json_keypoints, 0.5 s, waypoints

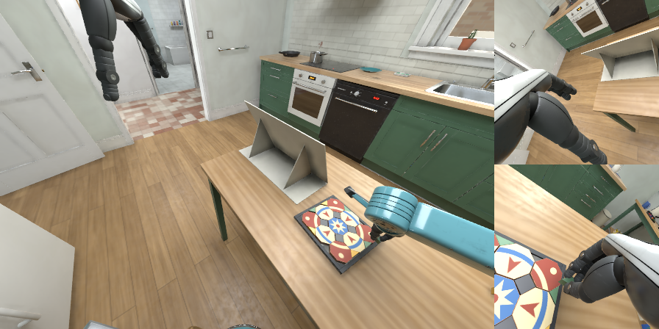R 439 -315 71, 1 -1 -100, 38 -93 1, 5, tips 15 37 124, 25 56 126, 6 57 125. L 401 236 469, 0 0 -100, -100 0 0, 96, tips 15 12 123, 21 -106 124, 4 -106 125. Base. Camera 154 16 541, 73 14 -67, 19 -98 0
{"right": {"points": [438.3, -313.6, 190.5, 434.3, -303.5, 70.4, 443.5, -326.2, 70.7], "thumb": [14.7, 36.7, 124.2], "index": [24.8, 55.7, 126.0], "middle": [6.1, 56.7, 124.8]}, "left": {"points": [400.4, 235.3, 588.6, 342.7, 235.5, 468.5, 458.7, 235.6, 468.7], "thumb": [15.2, 12.0, 123.1], "index": [21.2, -105.7, 124.2], "middle": [4.1, -106.2, 125.3]}, "base": [0.0, 0.0, 0.000]}

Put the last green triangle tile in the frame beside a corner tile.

{"right": {"points": [407.2, -197.1, 172.0, 401.4, -189.2, 51.9, 413.5, -205.1, 52.0], "thumb": [16.2, 45.6, 121.7], "index": [23.0, 49.6, 123.7], "middle": [5.9, 53.6, 123.6]}, "left": {"points": [400.4, 235.4, 588.5, 342.7, 235.6, 468.4, 458.7, 235.6, 468.6]}}
